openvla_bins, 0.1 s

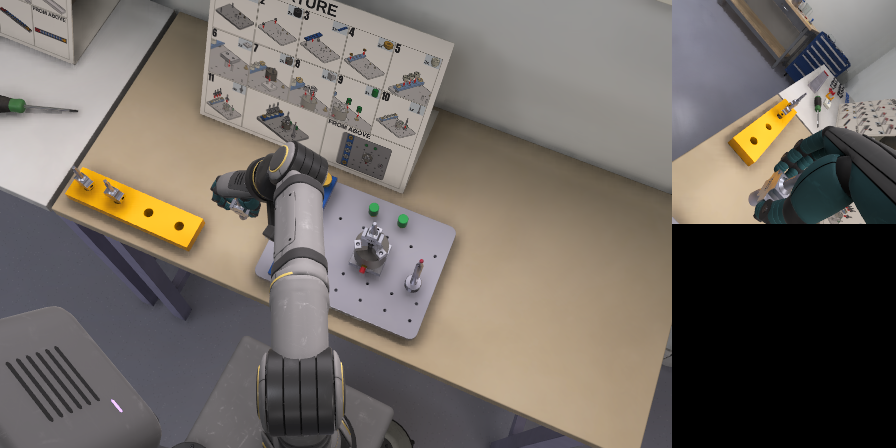R -155 -27 1079, -1 37 93, -93 -34 13, 30, tips 13 18 105, 17 60 105, 4 60 104. Base. Camera 1126, 1 -38 -93

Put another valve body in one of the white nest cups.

139 132 126 128 128 128 47 128 128 128 128 128 128 128 128 128 128 128 128
